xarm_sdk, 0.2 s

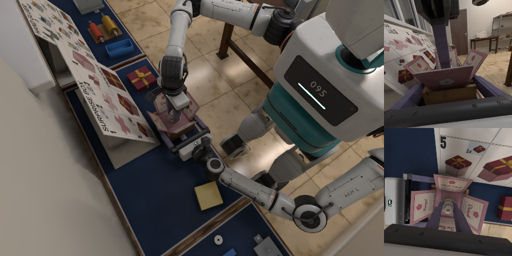R 438 -269 80, 0 0 -100, 0 -100 0, 32. L 439 -261 48, 1 -98 -20, -100 -1 0, 128. Camera 640 96 806, -28 -35 -89, -84 55 5
right.set_servo_cartesian([438.3, -269.4, 80.2, 179.8, -0.2, 0.0])
right.set_gripper_position(214)
left.set_servo_cartesian([439.5, -261.3, 48.0, -179.4, -78.3, -90.0])
left.set_gripper_position(850)

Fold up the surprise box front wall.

right.set_servo_cartesian([438.4, -269.6, 70.3, 179.9, 0.1, 0.0])
right.set_gripper_position(0)
left.set_servo_cartesian([440.2, -262.0, 51.9, -179.9, -78.2, -89.5])
